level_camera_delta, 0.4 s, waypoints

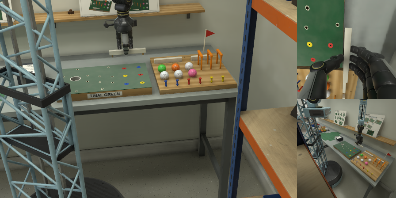R -143 738 1819, 0 100 0, -12 0 99, 12, tips 0 -18 175, 30 17 178, 0 18 177, -30 17 178. Base. Camera 832, -2 50 87, 100 3 0

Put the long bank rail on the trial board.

R343504447499500500488t500520491i500489496m500491497r500489496 B500500500
